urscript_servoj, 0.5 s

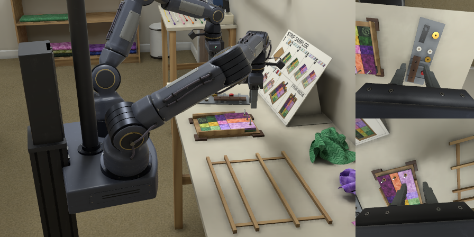R joints -1 59 49 66 -57 87 -110, 552 -12 985, 1 0 -100, -33 -94 0, 37. L joints -5 30 -16 78 -13 71 -16, 522 314 1010, -1 0 -100, 20 98 0, 41. Torso joints 508. Base. Camera -131 -1337 1629, 26 86 -43, 95 -30 -1
servoj([-0.0249, 1.0352, 0.8639, 1.1582, -0.9943, 1.5204, -1.9191]) # right
rq_move(169) # right
servoj([-0.0819, 0.5195, -0.2724, 1.3622, -0.2272, 1.2322, -0.2837]) # left
rq_move(160) # left
set_torso([0.508])
set_base([0.000, 0.000, 0.0000])

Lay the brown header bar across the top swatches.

servoj([0.2350, 0.8253, 0.9070, 1.3454, -0.9211, 1.5062, -1.8528]) # right
servoj([-0.0101, 0.8035, -0.2231, 1.1751, -0.2077, 1.1255, -0.3916]) # left
set_torso([0.507])
